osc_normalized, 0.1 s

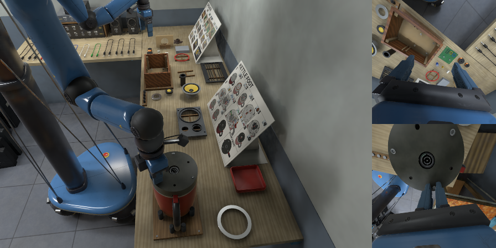R 290 -629 236, 0 0 -100, 15 -99 0, 13. L 521 309 270, 0 0 -100, -16 99 0, 94. Base. Camera 229 -1019 841, 27 66 -70, 93 -38 0

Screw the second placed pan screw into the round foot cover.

[-0.001, -0.003, 0.010, 0.000, 0.000, 0.000, 0.72, 0.000, 0.000, 0.000, 0.000, 0.000, 0.000, -1.00, 0.000, 0.000, 0.000]
